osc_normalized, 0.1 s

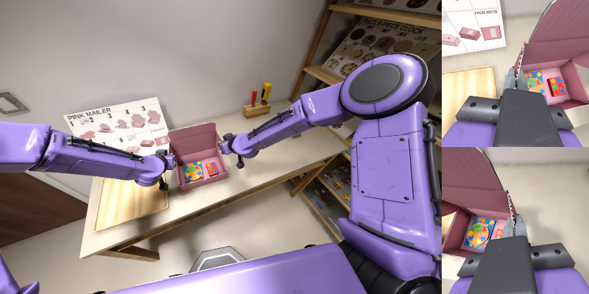R 583 -97 165, 70 30 -65, 43 -90 4, 7. L 546 144 165, 74 -9 -66, -16 -99 -5, 6. Base. Camera 125 -13 692, 63 -11 -77, -17 -99 0

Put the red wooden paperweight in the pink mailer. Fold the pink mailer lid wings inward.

[-0.011, 0.011, -0.004, 0.008, -0.020, -0.073, 0.91, -0.002, -0.020, -0.004, -0.011, -0.007, 0.075, 0.91, 0.000, 0.000, 0.000]
